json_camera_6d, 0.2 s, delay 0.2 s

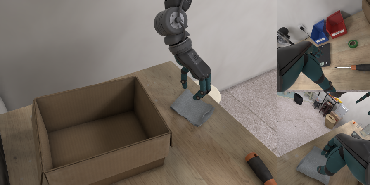R 169 -12 737, -4 72 69, 79 44 -42, 34, tips 15 22 124, 21 71 125, 4 71 125, -13 72 122. L 421 94 415, -5 73 68, 62 -51 59, 96, tips 15 12 123, 21 -106 124, 4 -106 125, -13 -107 122. Base. Camera 554, 5 -73 -68
{"right": {"position": [0.169, -0.012, 0.737], "rotation": [0.608, -0.526, 0.594, 0.792, 0.445, -0.418], "gripper": 0.034, "thumb": [0.015, 0.022, 0.124], "index": [0.021, 0.071, 0.125], "middle": [0.004, 0.071, 0.125], "ring": [-0.013, 0.072, 0.122]}, "left": {"position": [0.421, 0.094, 0.415], "rotation": [-0.783, -0.455, 0.424, 0.620, -0.514, 0.593], "gripper": 0.096, "thumb": [0.015, 0.012, 0.123], "index": [0.021, -0.106, 0.124], "middle": [0.004, -0.106, 0.125], "ring": [-0.013, -0.107, 0.122]}, "base": [0.000, 0.000, 0.000]}

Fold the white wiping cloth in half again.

{"right": {"position": [0.163, -0.011, 0.744], "rotation": [0.602, -0.528, 0.599, 0.797, 0.445, -0.409], "gripper": 0.034, "thumb": [0.015, 0.022, 0.124], "index": [0.021, 0.071, 0.125], "middle": [0.004, 0.071, 0.125], "ring": [-0.013, 0.072, 0.122]}, "left": {"position": [0.421, 0.094, 0.415], "rotation": [-0.783, -0.454, 0.425, 0.619, -0.513, 0.594], "gripper": 0.096, "thumb": [0.015, 0.012, 0.123], "index": [0.021, -0.106, 0.124], "middle": [0.004, -0.106, 0.125], "ring": [-0.013, -0.107, 0.122]}, "base": [0.000, 0.000, 0.000]}
